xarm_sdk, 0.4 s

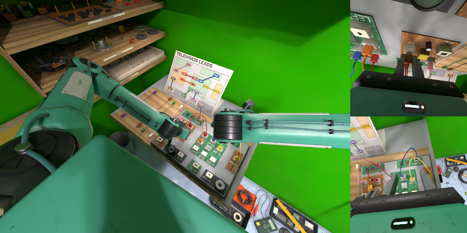R 510 27 248, 64 -7 -77, -10 -99 0, 55. L 511 228 77, 62 -7 -79, 10 99 0, 17. Base. Head 32 50. Camera 120 43 708, 54 34 -77, 53 -85 0
right.set_servo_cartesian([509.8, 26.5, 247.8, -179.9, -40.0, -6.1])
right.set_gripper_position(426)
left.set_servo_cartesian([511.4, 227.8, 77.0, -179.9, 38.3, 174.1])
left.set_gripper_position(131)
base.move(0.0, 0.0, 0.0)
head.move(32.1, 49.8)

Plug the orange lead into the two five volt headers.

right.set_servo_cartesian([510.2, 26.7, 247.6, -179.9, -40.0, -6.1])
left.set_servo_cartesian([510.6, 228.7, 65.0, -179.9, 38.0, 174.2])
left.set_gripper_position(3)
head.move(32.1, 49.7)
